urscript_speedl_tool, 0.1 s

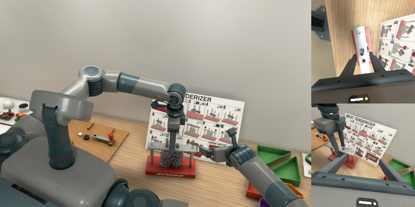R 270 941 1074, -14 54 83, 99 0 17, 128. L 98 1024 1180, 0 100 0, 9 0 100, 50. Base. Camera 1169, 1 57 82, 100 -2 0

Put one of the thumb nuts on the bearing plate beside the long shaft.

speedl(in_tool([0.000, 0.000, 0.000, 0.00, 0.00, 0.00]), a=5) # right
rq_move(0) # right
speedl(in_tool([0.002, -0.008, -0.130, 0.00, 0.00, 0.00]), a=5) # left
rq_move(155) # left
set_base([0.000, 0.000, 0.00])
